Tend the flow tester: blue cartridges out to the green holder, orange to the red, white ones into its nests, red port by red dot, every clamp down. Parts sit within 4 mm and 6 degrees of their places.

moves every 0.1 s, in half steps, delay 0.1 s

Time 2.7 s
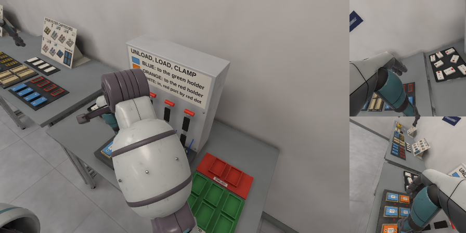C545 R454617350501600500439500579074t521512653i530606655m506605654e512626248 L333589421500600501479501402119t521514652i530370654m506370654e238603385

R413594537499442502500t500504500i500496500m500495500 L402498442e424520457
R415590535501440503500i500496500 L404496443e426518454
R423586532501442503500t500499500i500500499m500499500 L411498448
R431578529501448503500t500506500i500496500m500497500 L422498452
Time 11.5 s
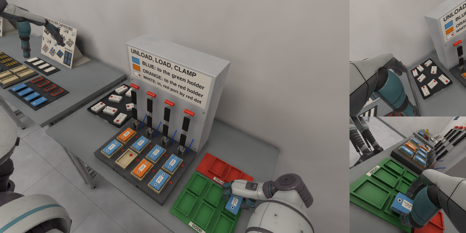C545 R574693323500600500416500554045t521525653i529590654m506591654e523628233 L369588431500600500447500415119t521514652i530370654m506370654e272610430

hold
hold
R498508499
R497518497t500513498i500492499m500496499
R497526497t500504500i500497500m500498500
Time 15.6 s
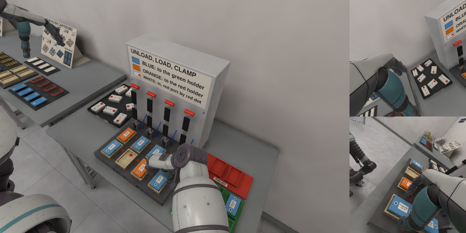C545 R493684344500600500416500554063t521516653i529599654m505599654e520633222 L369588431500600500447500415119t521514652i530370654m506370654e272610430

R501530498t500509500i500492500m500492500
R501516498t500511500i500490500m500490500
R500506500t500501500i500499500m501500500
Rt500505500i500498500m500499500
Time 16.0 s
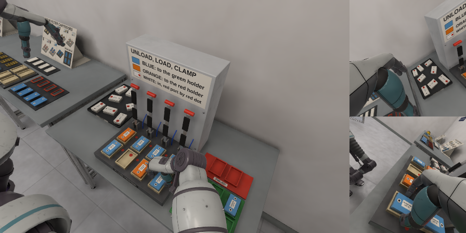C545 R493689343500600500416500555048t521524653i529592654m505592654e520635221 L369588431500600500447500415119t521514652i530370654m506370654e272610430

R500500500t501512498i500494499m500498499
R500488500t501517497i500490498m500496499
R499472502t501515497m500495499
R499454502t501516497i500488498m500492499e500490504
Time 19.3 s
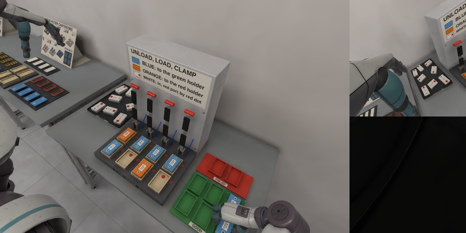C545 R560693301500600500416500554045t522525653i529590654m505591655e514660210 L369588431500600500447500415119t521514652i530370654m506370654e272610430

R498524499t500499500i500501500m500501500
R498516499
Ri500501500m500501500
Rt500500499i500501500m500502501
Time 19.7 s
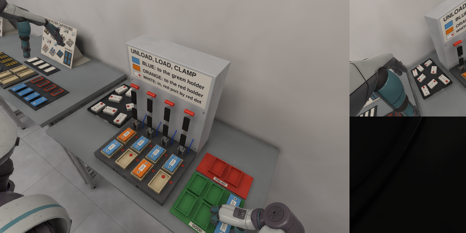C545 R559698301500600500415500553048t522523653i530592655m506591654e513662210 L369588431500600500447500415119t521514652i530370654m506370654e272610430

R501502498500500500500t500498500i500503500m500505501
Rt500494500i500507500m500510501
Rt500492500m500512500
R500502500t500495500m500507500
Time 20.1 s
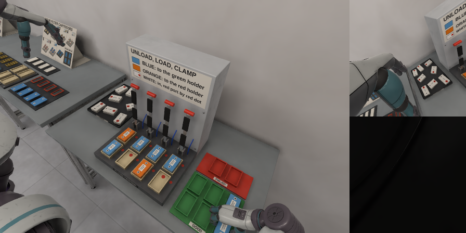C545 R559698301500600500415500553058t521519653i530597655m505598655e513662209 L369588431500600500447500415119t521514652i530370654m506370654e272610430

Rt500499500m500500499
R500490500
R500472500m500498500
R492456510
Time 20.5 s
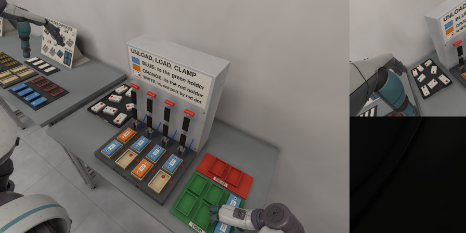C545 R559697301500600500415500553063t521516653i530599655m505600654e513662209 L369588431500600500447500415119t521514652i530370654m506370654e272610430

R478450528
R458454552
R438460577
R424468590
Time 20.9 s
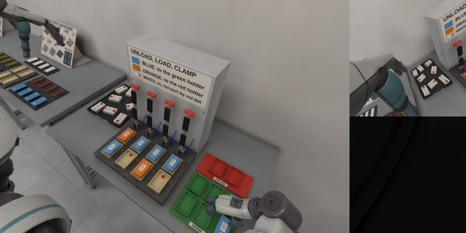C545 R553688308500600500415501553062t521517653i530599655m506600655e515658211 L369588431500600500447500415119t521514652i530370654m506370654e272610430

R421476598
R419480602502502501500
R417480603e518420541
R415480602e516422547
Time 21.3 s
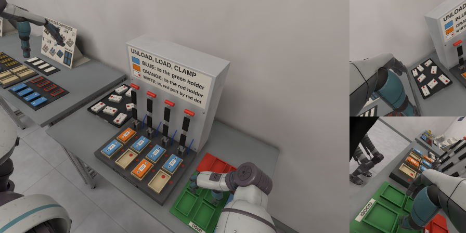C545 R537683328501600499415502553062t521517653i530599655m505600655e518643217 L369588431500600500447500415119t521514652i530370654m506370654e272610430

R416484600e515422555
R420486600e513422561
R424488599
R430494597
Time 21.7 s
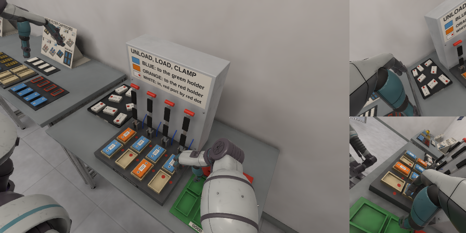C545 R521679348501600499416502554062t521517653i530599655m505600655e521626228 L369588431500600500447500415119t521514652i530370654m506370654e273610430

R438500587504502501500
R450512566
R467522541
R482522519
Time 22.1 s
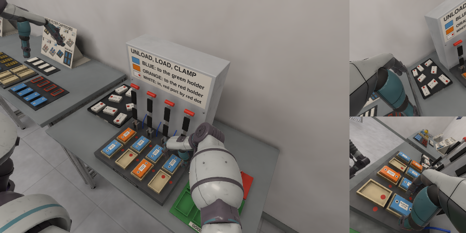C545 R509680364501600499416501554062t521517653i530599655m505600655e522613243 L369588431500600500447500415119t521514652i530370654m506370654e273610430

hold
R499504502
hold
R500500500
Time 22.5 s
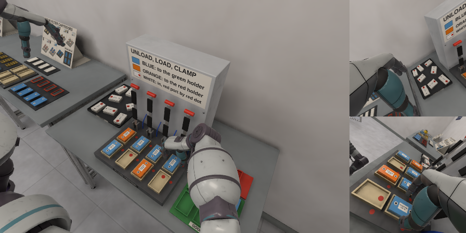C545 R508683365500600500416500554062t521517653i530599655m505600655e523613245 L369588431500600500447500415119t521514652i530370654m506370654e273610430

R500502500
R499518502
R499534504t500502500i500498500m500498500
R499540504t500505500i500495500m500495500
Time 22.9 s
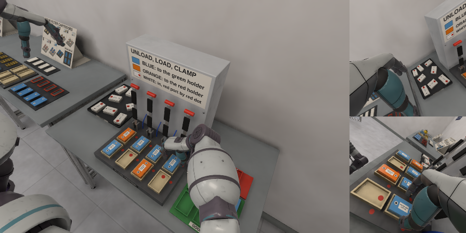C545 R507685365500600500416500554062t521517653i530599655m505600655e523613245 L369588431500600500447500415119t521514652i530370654m506370654e273610430

R499532502t500508500i500492500m500492500
R500518500t500510500i500490500m500490500
Rt500509500i500495500m500495500
Rt500499500i500499500m500499500
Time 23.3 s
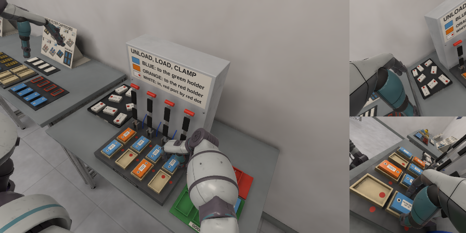C545 R507690366500600500416500554047t521524653i530591655m505592655e524614246 L369588431500600500447500415119t521514652i530370654m506370654e273610430

R503500499t500505499i500495499m500498499
R502488501t501512497i500491498m501495498
R500470500t501517497i500489498m501494498
R500452500i500489498m500493498
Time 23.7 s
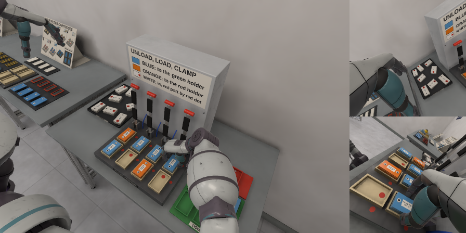C545 R507688366500600500416500554046t521525653i530590655m506591654e524614246 L369588431500600500447500415119t521514652i530370654m506370654e272610430

R498448499t502517497i500487498m500493499
R500464500
R500486500497500501500
hold
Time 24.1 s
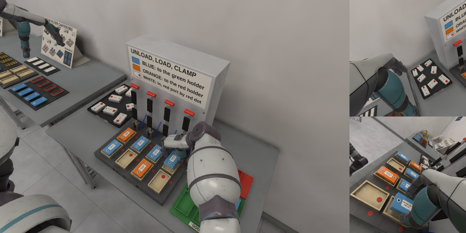C545 R507680366500600500416500554045t522525653i530590655m506590655e523612245 L369588431500600500447500415119t521514652i530370654m506370654e273610430

hold
hold
R514492491
R533486476
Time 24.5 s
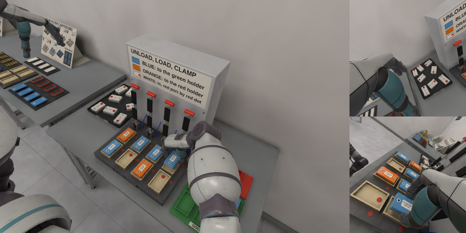C545 R507680366500600499416500554045t522525653i530590655m506590655e523612245 L369588431500600500447500415119t521514652i530370654m506370654e273610430

R564490458
R588500445
R605510436
R609514435
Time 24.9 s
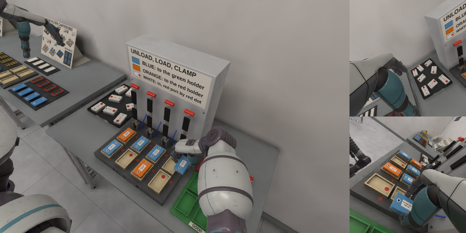C545 R521679357500600500416500554045t522525653i530589655m506590655e523617239 L369588431500600500447500415119t521514652i530370654m506370654e272610430

R607520435
R604526433
R599530434
R593530438
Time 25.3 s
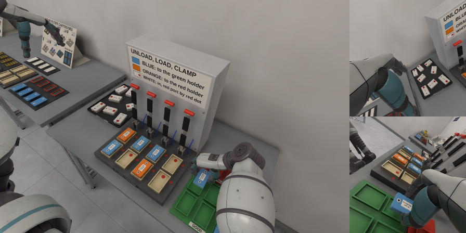C545 R543683344499600500416499554045t522525653i530589655m506590655e522624233 L369588431500600500447500415119t521514652i530370654m506370654e272610430

R572532453499500497500
R546536471
R520534487
R506530496
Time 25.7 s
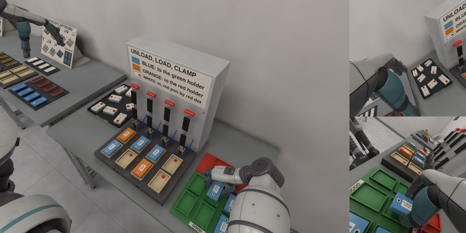C545 R556690335499600500416499554045t522525653i530589655m506590655e522628231 L369588431500600500447500415119t521514652i530370654m506370654e272610430

R500518500
hold
hold
R500508500500502500500
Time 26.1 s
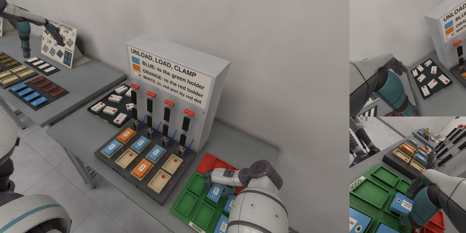C545 R556693335500600500416500554045t522525653i530589655m506590655e523629231 L369588431500600500447500415119t521514652i530370654m506370654e272610430

R498518499t501513498i500491498m500495499
R498524499t500504500i500497500m500498500
R498524499t500499500i500501500m500501500
R500514500
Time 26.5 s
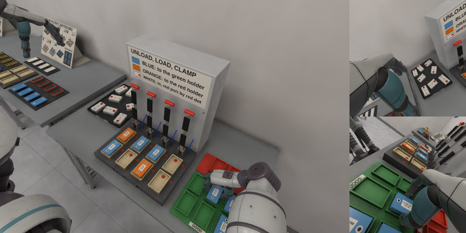C545 R556697335500600500417500555046t521524653i530590655m506591655e523630231 L369588431500600500447500415119t521514652i530370654m506370654e273610430

R500506500i500501500m500501500
Rt500500499i500501500m500502500
Rt500498500i500503500m500504500
Rt500493500i500508500m500508500
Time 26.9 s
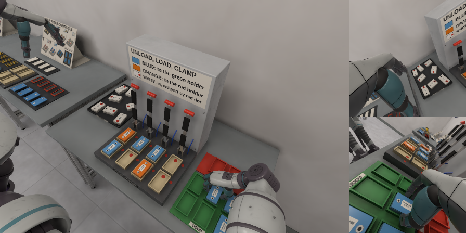C545 R556698335500600500416500555049t522522653i530592655m506592654e523630231 L369588431500600500447500415119t521514652i530370654m506370654e273610430

Rt500493500m500510500
Rt500496500m500505500
Rm500501500
R500490500
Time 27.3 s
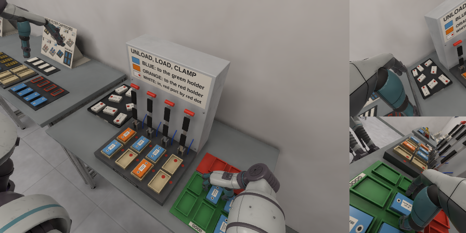C545 R556698335500600500417500555064t521516653i530599655m506601654e523630231 L369588431500600500447500415119t521514652i530370654m506370654e273610430

R499472502t500501500m500499500
R490456509
R473450519
R446454534
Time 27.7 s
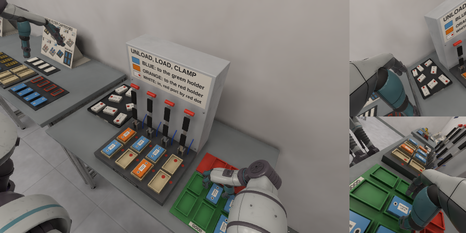C545 R554692336500600500417500555062t521517653i530599655m506600654e523629231 L369588431500600500447500415119t521514652i530370654m506370654e273610430

R420460550
R402470563
R393476570
R391480569
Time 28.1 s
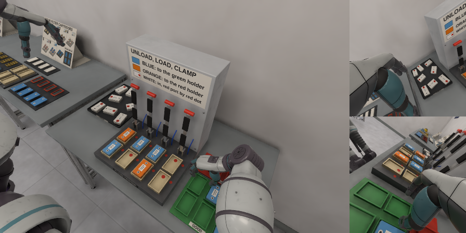C545 R538685346501600499417501555062t521517653i530599655m506600654e522625232 L369588431500600500447500415119t521514652i530370654m506370654e273610430

R395480566502502501500
R395482564
R393484565
R389486568
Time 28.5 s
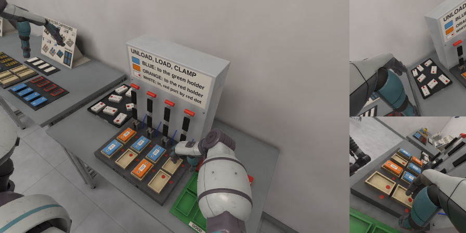C545 R516681359501600499417501556062t521517653i530599655m506600654e523617239 L369588431500600500447500415119t521514652i530370654m506370654e273610430

R390486573e497444563
R397490571e494444569
R408498565503498503500e494454569
R429510549503496503500e497472557
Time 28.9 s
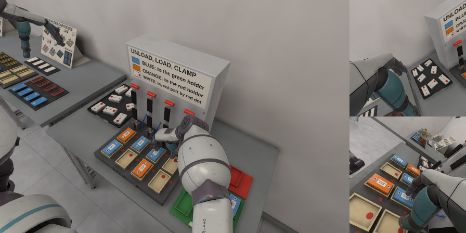C545 R495678373501600499417501556062t521517653i530599655m506600654e522606251 L369588431500600500447500415119t521514652i530370654m506370654e273610430

R455520532e502492539
R479524515
R493514506502500501500
hold
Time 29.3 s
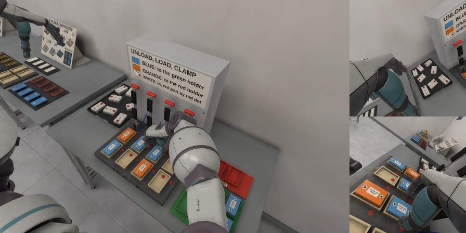C545 R486682379500600499416500554062t521517653i530599655m506600654e521602260 L369588431500600500447500415119t521514652i530370654m506370654e273610430

hold
hold
R499520497
R499540497t500502500i500498499m500498500
